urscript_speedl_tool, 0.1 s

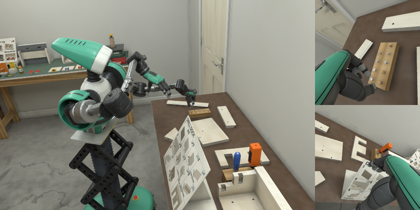R -44 592 1214, 0 100 0, 97 0 -24, 96, tips 15 -12 123, 21 106 124, 4 106 125, -13 107 122, -28 104 102. L 167 881 1577, -1 100 0, -65 0 -76, 8, tips 15 -30 124, 16 -61 125, 6 -44 75, -10 -40 66, -21 -39 59. Base. Camera 971, -4 48 88, 100 8 0

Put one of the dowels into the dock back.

speedl(in_tool([0.000, 0.000, 0.000, 0.00, 0.00, 0.00]), a=5) # right
rq_move(0) # right
set_thumb([0.000, 0.000, 0.000]) # right
set_index([0.000, 0.000, 0.000]) # right
set_middle([0.000, 0.000, 0.000]) # right
set_ring([0.000, 0.000, 0.000]) # right
set_little([0.000, 0.000, 0.000]) # right
speedl(in_tool([0.006, -0.005, 0.074, 0.00, 0.00, 0.00]), a=5) # left
rq_move(231) # left
set_thumb([0.000, 0.000, 0.000]) # left
set_index([0.000, 0.000, 0.000]) # left
set_middle([0.000, 0.000, 0.000]) # left
set_ring([0.000, 0.000, 0.000]) # left
set_little([0.000, 0.000, 0.000]) # left
set_base([0.000, 0.000, 0.00])
